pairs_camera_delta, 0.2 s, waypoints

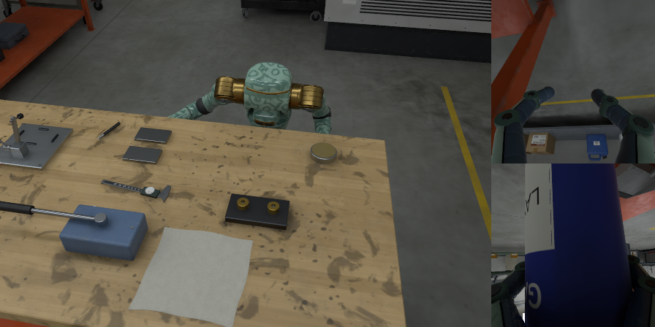R -534 -50 1921, -77 60 21, 30 64 -71, 53, tips 0 -31 96, 0 33 97. L 392 110 1849, 37 79 49, 41 -61 68, 29, tips 0 20 97, 0 -20 97. Camera 1829, 0 -75 -67

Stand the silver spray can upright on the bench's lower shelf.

R: position x=+0 y=+16 z=+14 rotation rx=-0.1 ry=+0.0 rz=-0.1 grip=-15 thumb thumb_x=+0 thumb_y=+29 thumb_z=-8 index index_x=+0 index_y=-46 index_z=-21 | L: position x=+1 y=+16 z=+15 grip=+1 thumb thumb_x=+0 thumb_y=+0 thumb_z=+0 index index_x=+0 index_y=+0 index_z=+0
